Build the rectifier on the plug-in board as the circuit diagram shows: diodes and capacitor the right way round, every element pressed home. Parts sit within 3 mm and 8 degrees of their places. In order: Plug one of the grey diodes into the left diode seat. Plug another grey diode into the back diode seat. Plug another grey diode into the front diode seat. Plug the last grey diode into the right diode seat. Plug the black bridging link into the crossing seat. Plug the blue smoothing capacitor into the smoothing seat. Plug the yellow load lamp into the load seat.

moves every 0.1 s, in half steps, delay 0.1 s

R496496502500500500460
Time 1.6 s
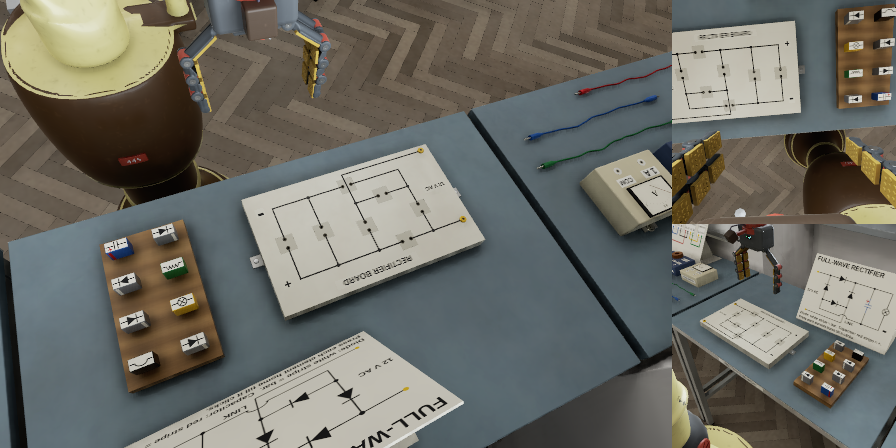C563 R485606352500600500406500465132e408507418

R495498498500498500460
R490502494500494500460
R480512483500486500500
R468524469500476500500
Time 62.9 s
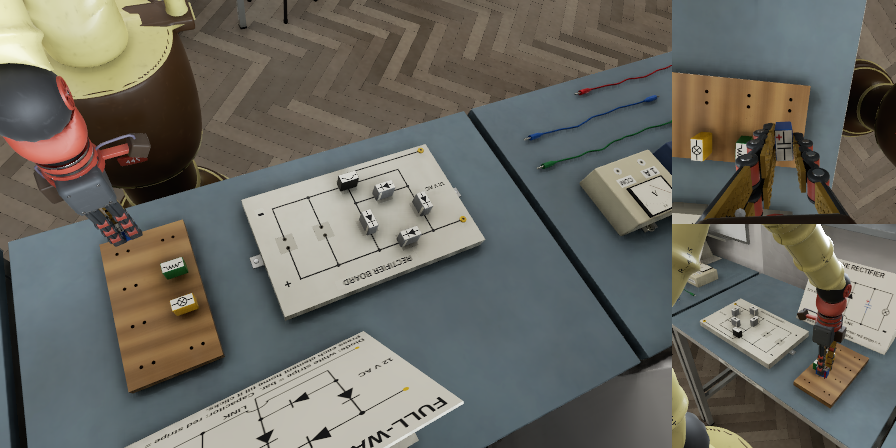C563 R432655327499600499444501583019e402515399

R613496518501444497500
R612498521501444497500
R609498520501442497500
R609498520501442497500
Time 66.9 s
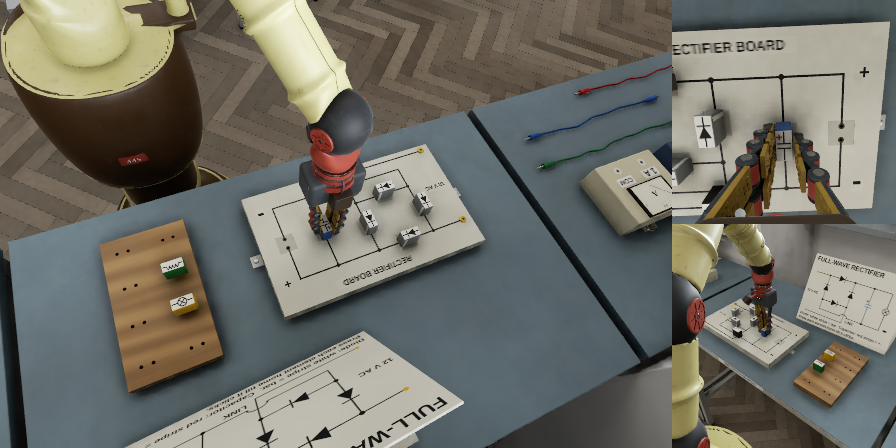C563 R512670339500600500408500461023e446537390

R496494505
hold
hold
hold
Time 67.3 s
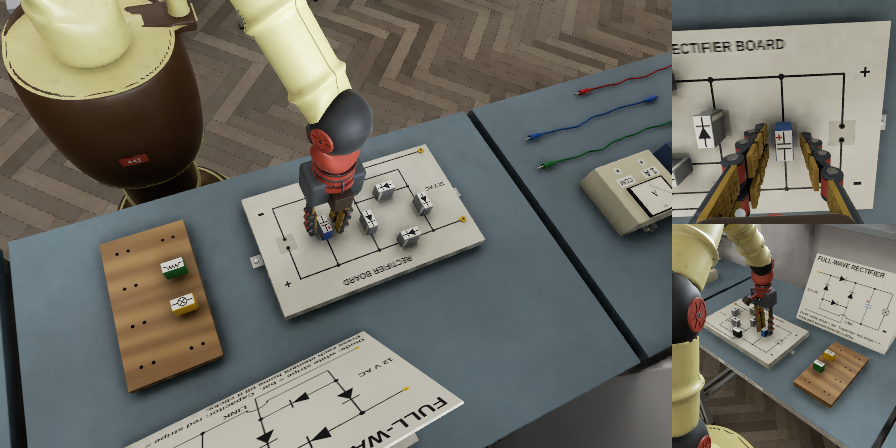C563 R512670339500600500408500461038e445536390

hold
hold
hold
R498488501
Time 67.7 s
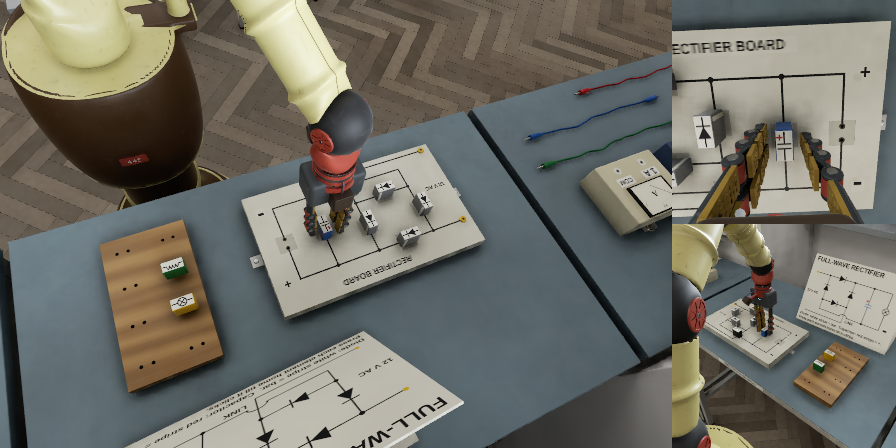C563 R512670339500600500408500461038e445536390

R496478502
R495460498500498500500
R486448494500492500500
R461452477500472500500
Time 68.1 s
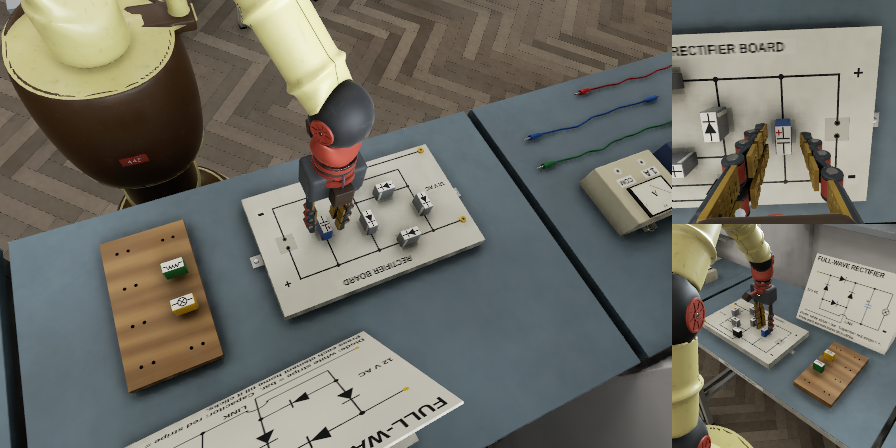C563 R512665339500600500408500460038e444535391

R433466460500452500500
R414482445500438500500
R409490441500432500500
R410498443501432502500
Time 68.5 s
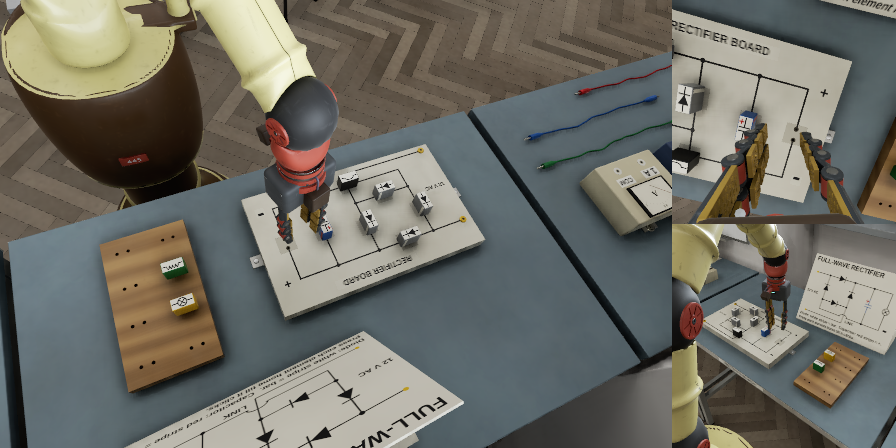C563 R495659328501600500433500426038e434529389

R413498444500432500500
R410496443500432500500
R408496444498432501500
R408496444498432501500
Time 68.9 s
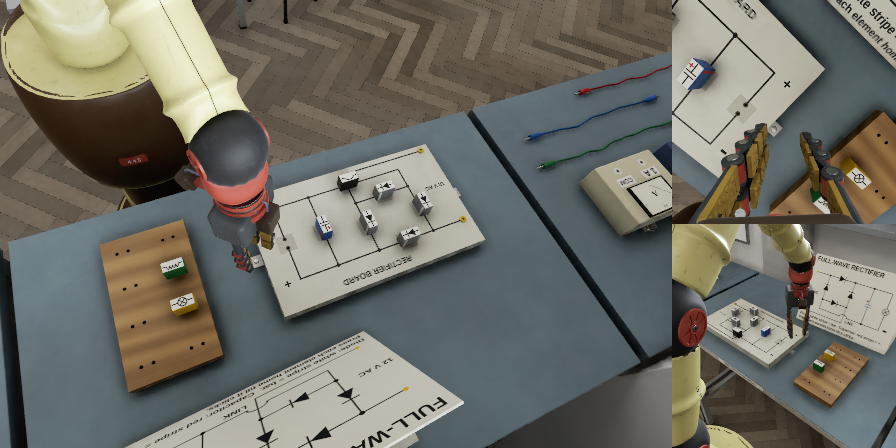C563 R479659318501600501470501405038e427528385

R410496443498432501500
R415498445498434501500
R423502450498440501500
R437508460498452501500
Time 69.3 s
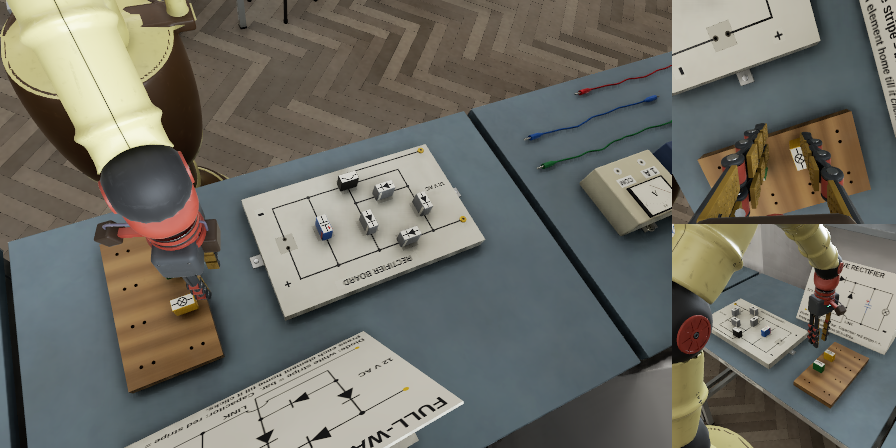C563 R459660305501600500522500403038e418528379

R454512472498466501500
R475512486498480501500
R488508495
hold
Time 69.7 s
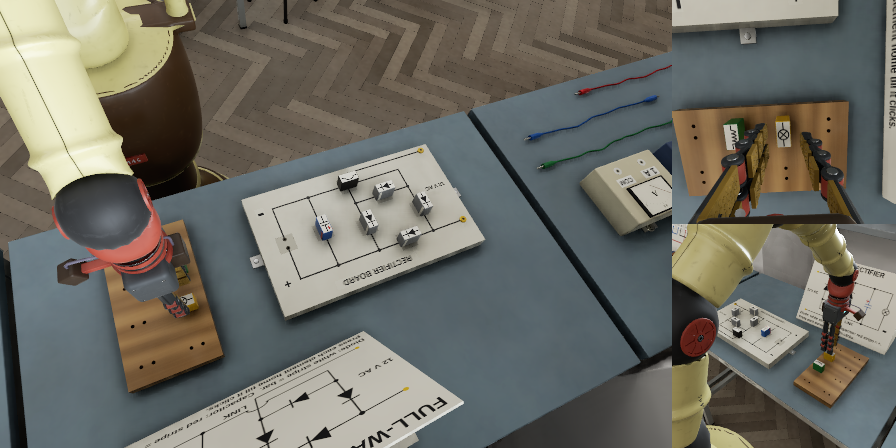C563 R453663300501600500539500408038e416530376

R496498502500500500500
hold
R496498502
hold
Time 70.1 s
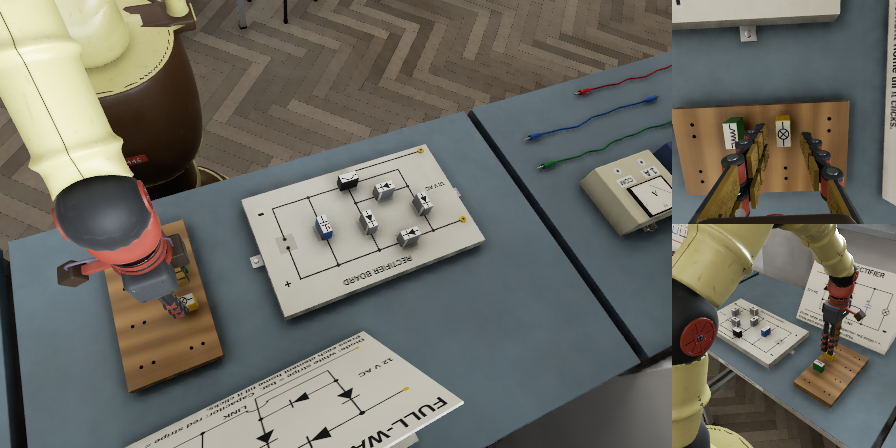C563 R453663300500600500539500408038e416530376

hold
R499510503
R499522503
R496534502
R497532499500500500462
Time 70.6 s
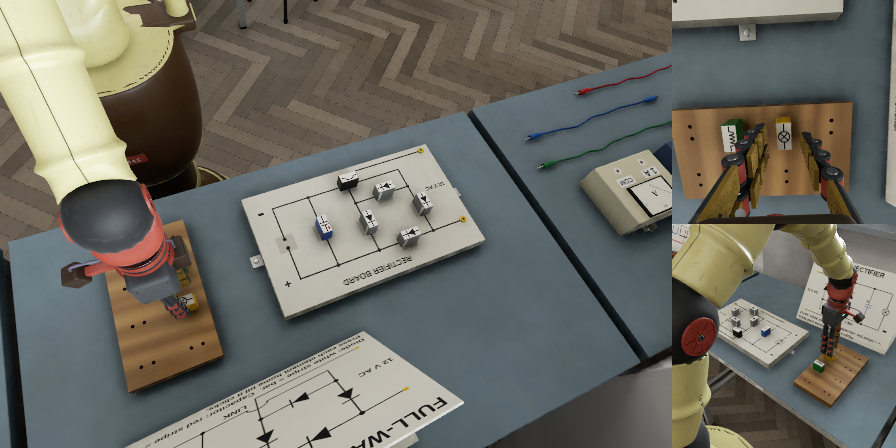C563 R453666301500600500539500408038e416531375

R496524502
R498514501
hold
hold
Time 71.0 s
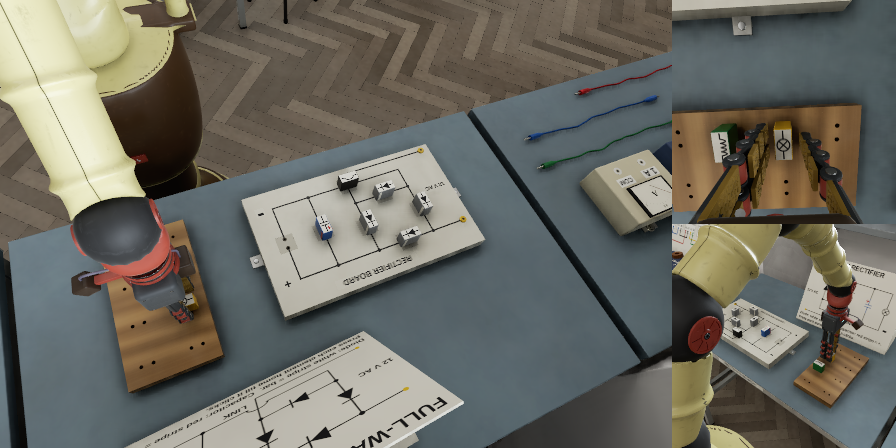C563 R453671300500600500539500408033e418534372

hold
hold
hold
hold
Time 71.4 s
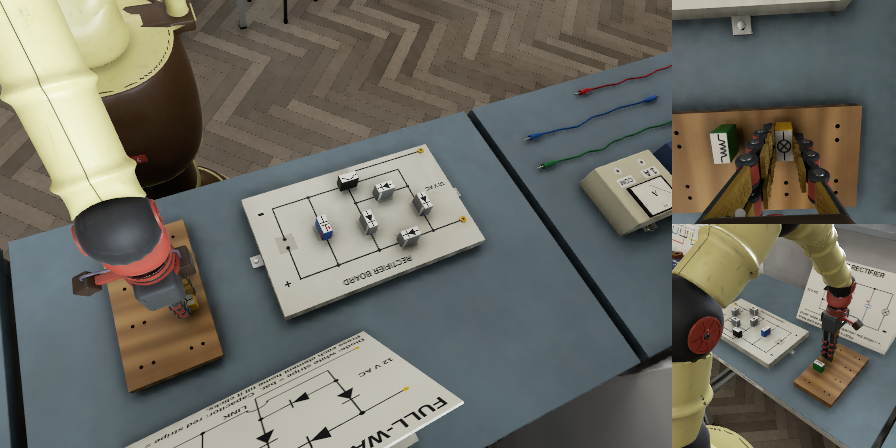C563 R453672300500600500539500408019e418534372

R496490502
R496480502
R496464502
R500448504500502500500
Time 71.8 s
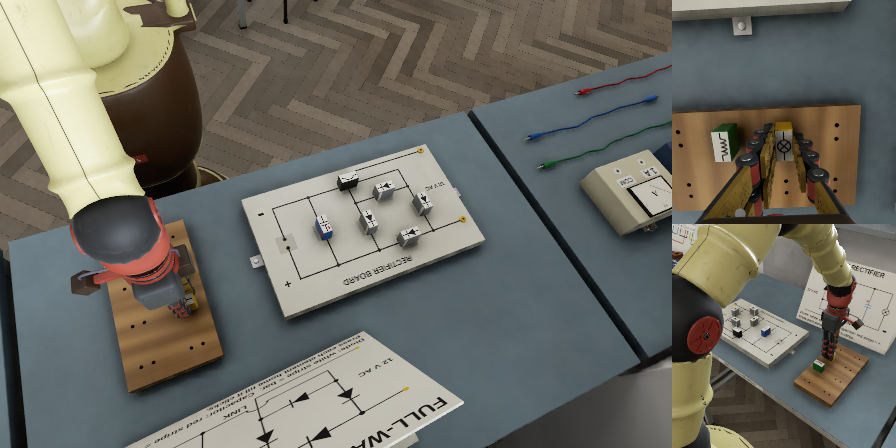C563 R453669300500600500539500408019e417532374

R511436512500514500500
R524432521500528500500
R542448534501546502500
R556468543500560500500
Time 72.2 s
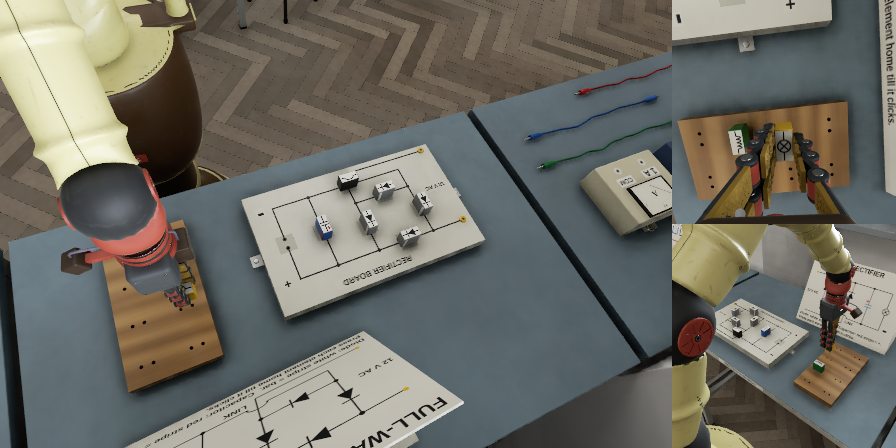C563 R457657303500600499525499403019e417526381

R560486548500568500500
R558492547502568499500
R555496546502566499500
R555496546501566497500
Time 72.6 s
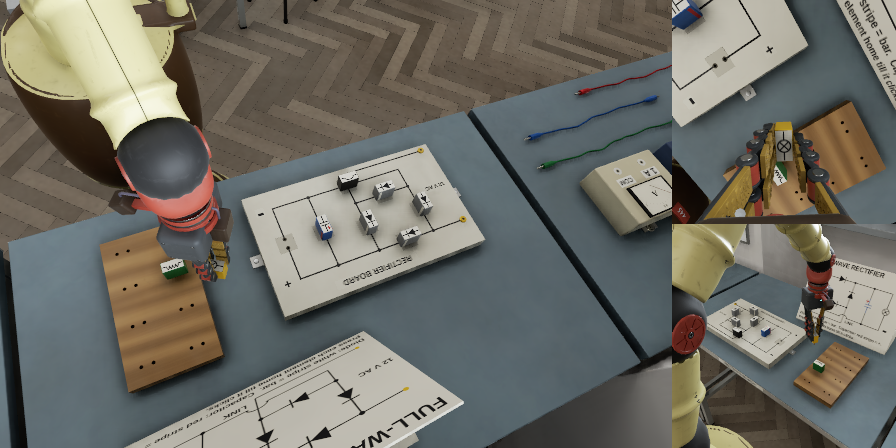C563 R470655313499600500478500403019e422525385

R556496548499566498500
R556496548500566500500
R558500547502566499500
R557506545502566499500
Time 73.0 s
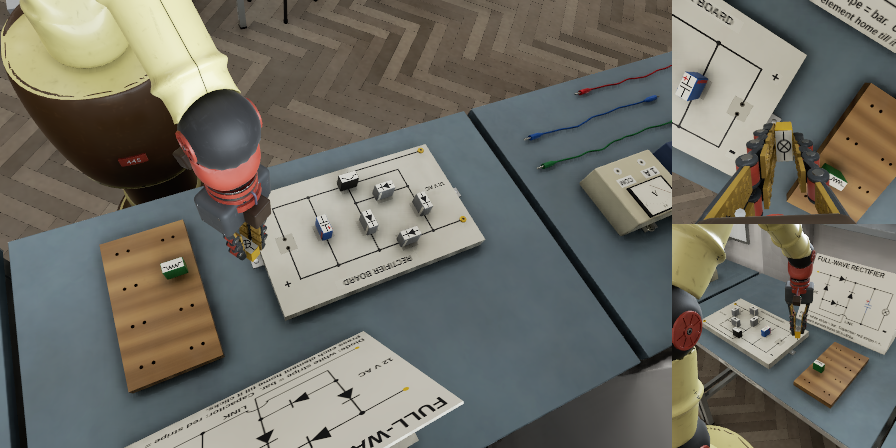C563 R482655323499600499435499424019e427526389

R553518542499562498500
R544528538499552498500
R529534526501536497500
R514532513502520499500
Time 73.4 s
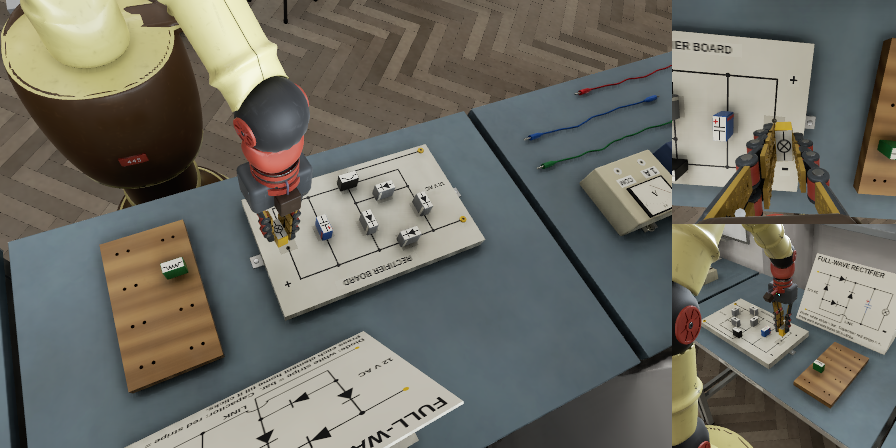C563 R493660331500600500410499456019e433529390

R503522505
R497512504
hold
hold
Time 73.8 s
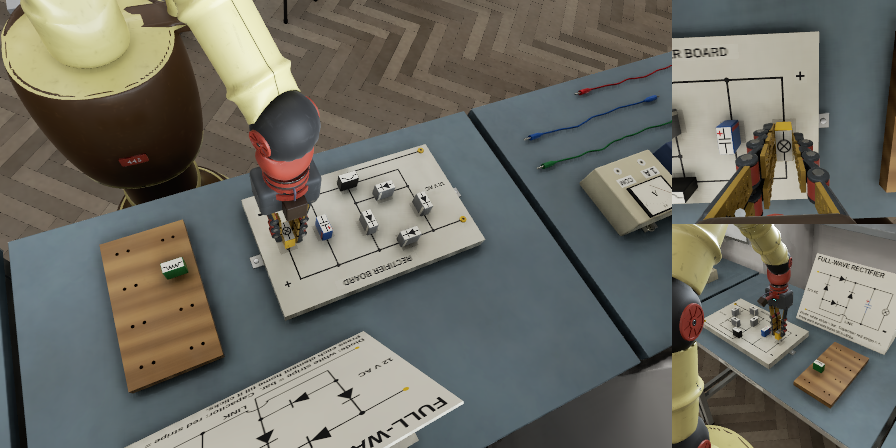C563 R495665332500600500408500461019e435530389

hold
hold
R497498499
R496502500
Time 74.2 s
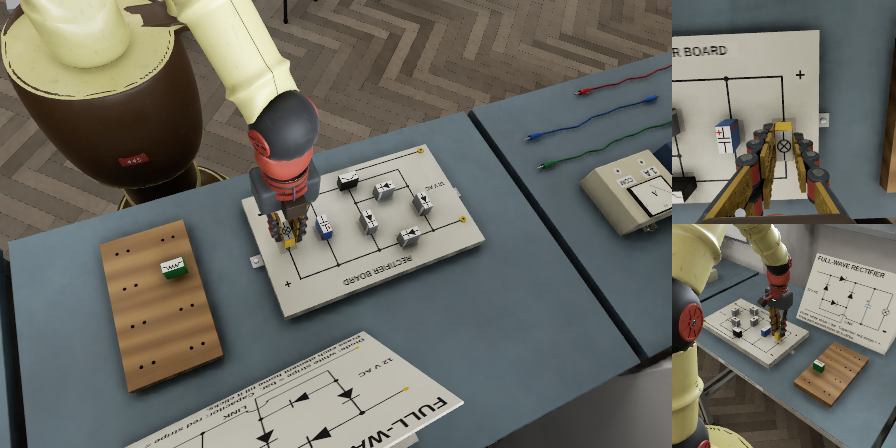C563 R495664332500600500408500461019e435530389

R496504502497500499500
R496506502
R498506501
R498508501
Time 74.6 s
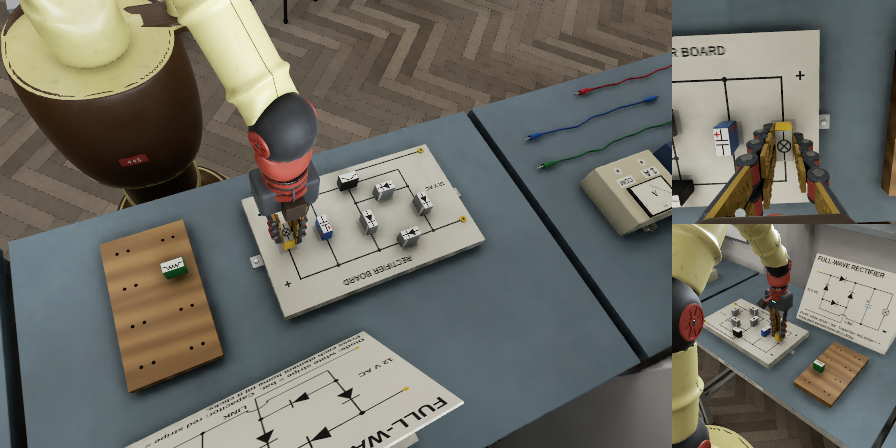C563 R495666332500600499408500461019e435531389

R498508501
R496510500
R496512500
R496512502
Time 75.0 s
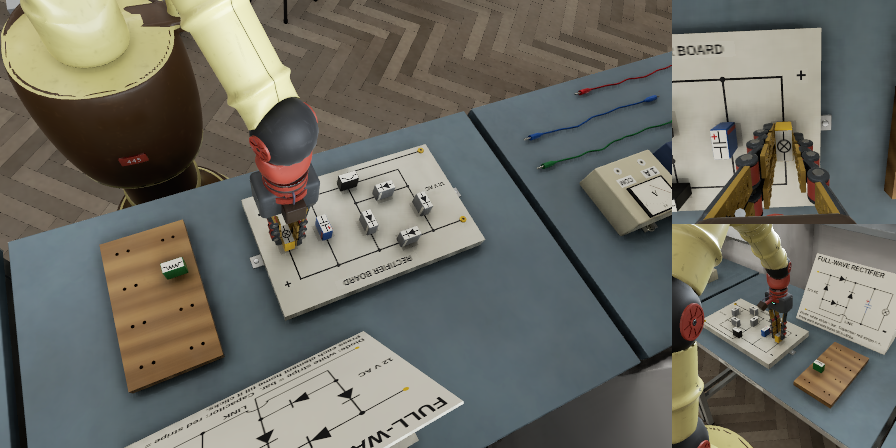C563 R495668332500600499408500461019e436532388

R498512501
R498516501
R496518500
R496518500
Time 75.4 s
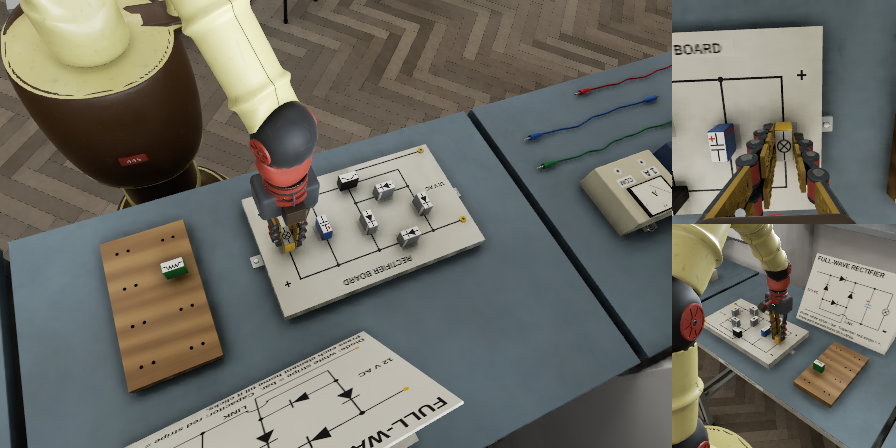C563 R495669332500600499408500461019e437533388

hold
hold
R498506501500500500519
R498500501
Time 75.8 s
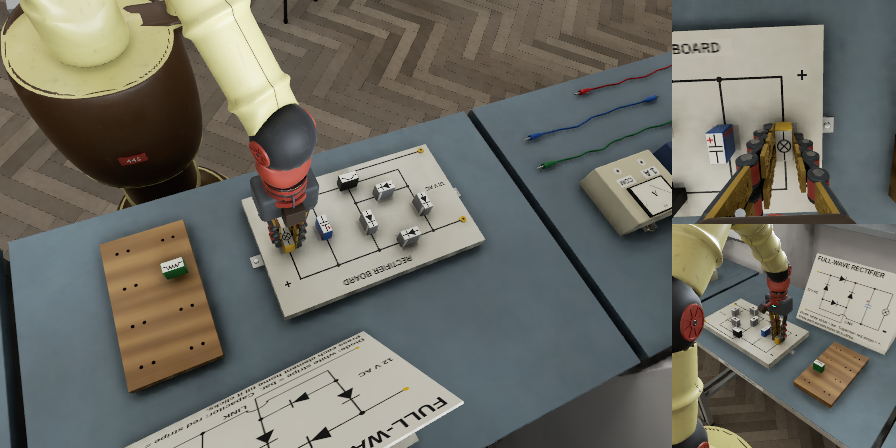C563 R495670332500600499408500461019e437533387

hold
hold
R496494505
hold
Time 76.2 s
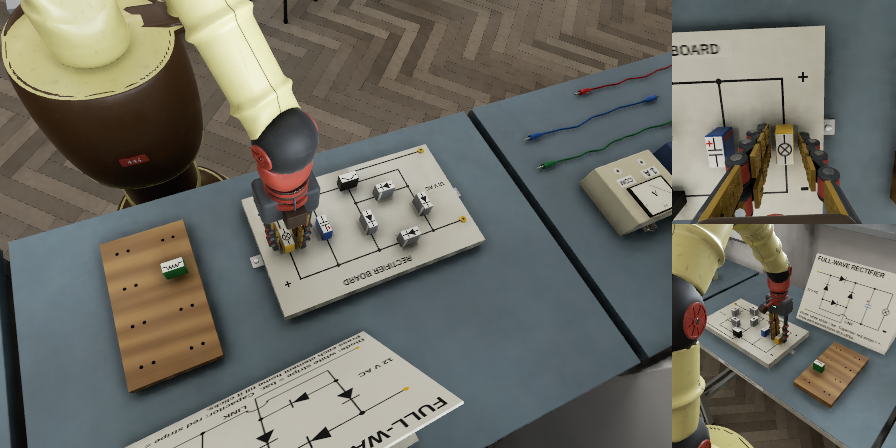C563 R495671331500600500408500461037e437533387

hold
hold
hold
R497488499
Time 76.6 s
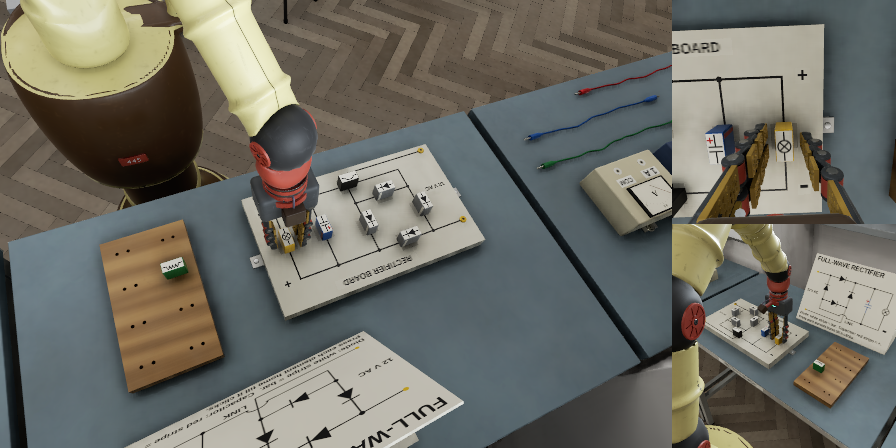C563 R495671332500600499408500461038e436533388

R496476502
R496456502
R496436505
R488412511
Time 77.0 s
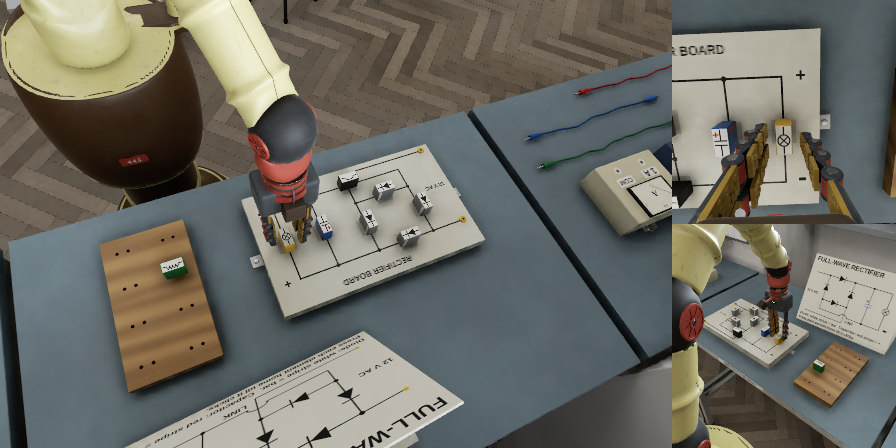C563 R495665332500600499408500461038e435531389

R475402522
R460406536
R449420546
R453438544
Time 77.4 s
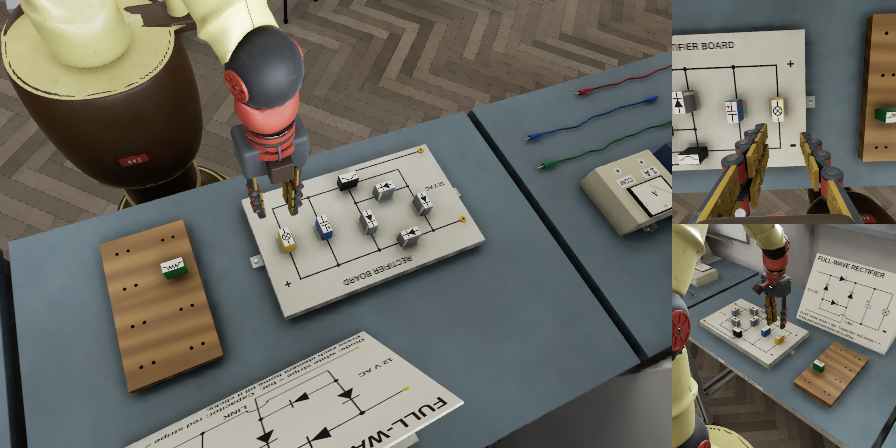C563 R488645339501600499408500461038e423519401

R462456535503500501500
R478474523
R488486511
R494492505
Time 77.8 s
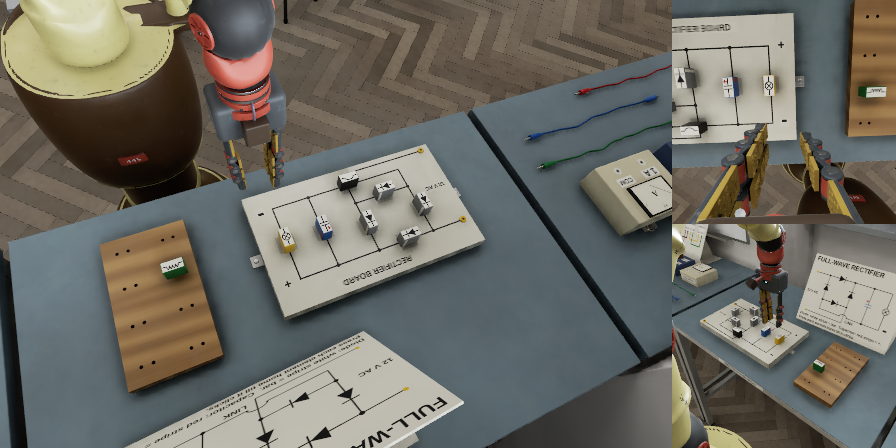C563 R482638344501600500408500461038e417515406

hold
hold
hold
hold
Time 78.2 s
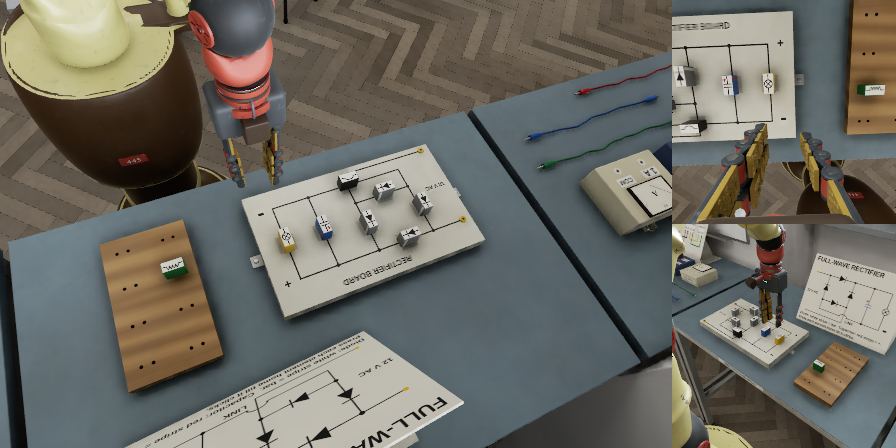C563 R482638344500600500408500461038e417515407

hold
hold
hold
hold
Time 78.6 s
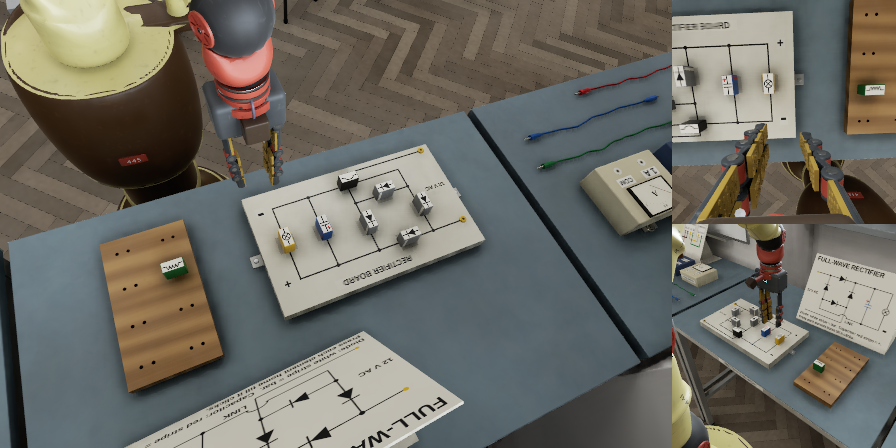C563 R482638344500600500408500461038e417515406

hold
hold
hold
hold
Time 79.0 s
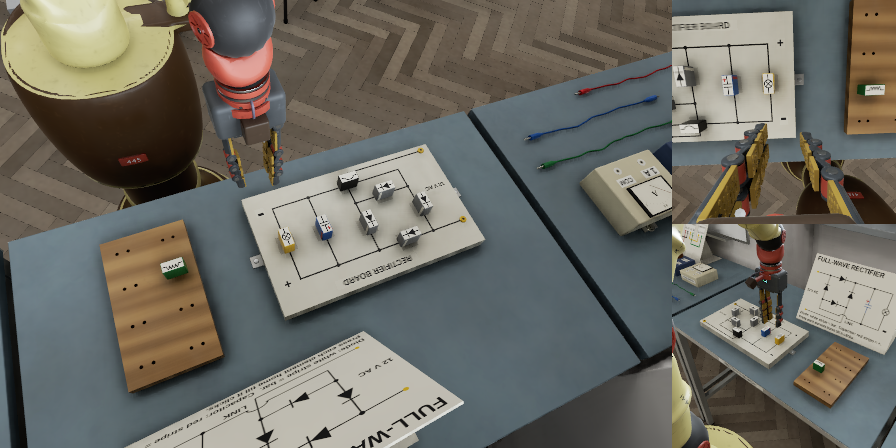C563 R482638344500600500408500461038e417515406

done
